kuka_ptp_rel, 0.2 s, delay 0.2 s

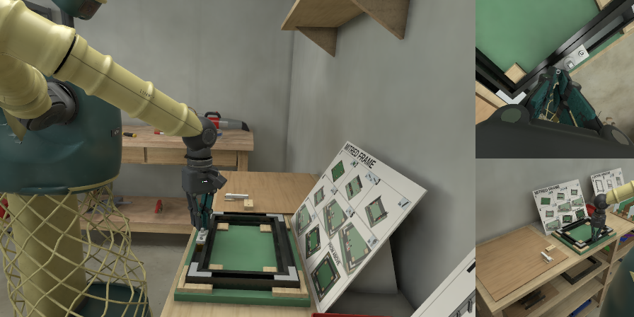R joints 135 55 28 120 -78 -59 -83, 621 -356 930, 0 0 -100, -76 -65 0, 7. Torso joints 655. Camera 814 -1078 1294, -13 96 -25, 99 14 3

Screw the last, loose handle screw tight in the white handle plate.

PTP_REL {A1 0.39, A2 -2.01, A3 -1.38, A4 -1.04, A5 1.50, A6 1.80, A7 21.77}
GRIP(0.0)
